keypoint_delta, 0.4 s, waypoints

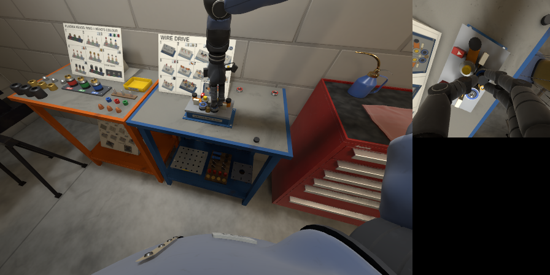R 37 423 562, 0 100 0, 18 0 -98, 12, tips 0 -18 176, 15 16 178, -15 17 178. Base. Camera 536, 0 77 63, 100 0 0

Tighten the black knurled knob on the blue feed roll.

R503497500517500485483500514t500508497i500491497m500491496 B500500500
